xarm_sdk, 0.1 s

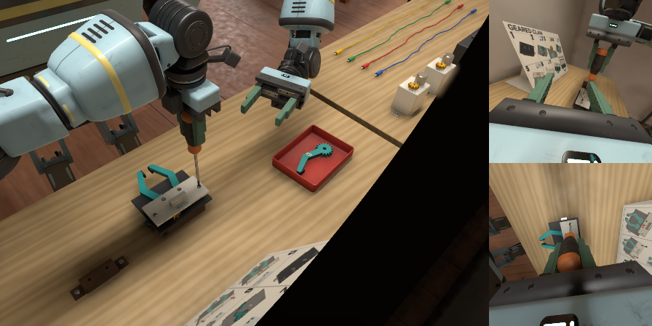R 375 121 210, 0 0 -100, 99 15 0, 29. L 394 271 200, 42 -91 0, -91 -42 0, 66. Base. Camera 838 -115 688, -53 42 -74, 60 80 2
right.set_servo_cartesian([375.4, 120.8, 210.4, 179.9, 0.1, 98.7])
right.set_gripper_position(222)
left.set_servo_cartesian([394.4, 271.3, 200.0, 86.3, -89.9, 28.6])
left.set_gripper_position(510)
base.move(0.0, 0.0, 0.0)

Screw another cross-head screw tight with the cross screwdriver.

right.set_servo_cartesian([375.4, 120.7, 210.4, 179.9, 0.1, 125.2])
right.set_gripper_position(0)
left.set_servo_cartesian([394.7, 271.5, 199.7, 87.0, -89.9, 27.9])
